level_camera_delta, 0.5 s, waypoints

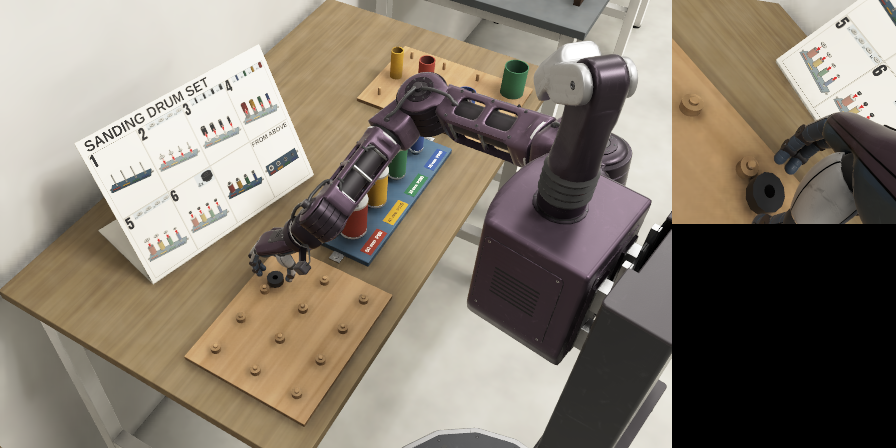R -119 1077 842, 1 100 0, -93 0 36, 43, tips 12 11 104, 20 67 105, 6 67 105, -8 33 56, -18 32 50. Base. Camera 1107, 0 74 67, 100 0 0

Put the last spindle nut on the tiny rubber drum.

R500513500500500500490t500510500i500490500m500495500r500500500l500500500 B500500500
